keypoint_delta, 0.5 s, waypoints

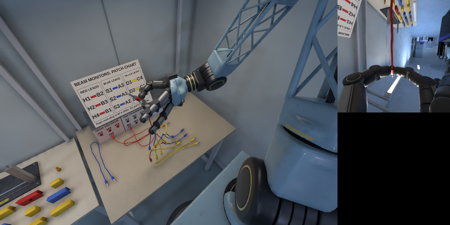R -105 388 407, -95 21 -23, 24 -1 -97, 5, tips 0 -19 159, 30 126 155, 0 10 161, -30 119 162. Camera 952, 0 75 67, 100 0 0

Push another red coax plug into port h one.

R485361472501496495498497506t500517490i500501500m500476483r500502498
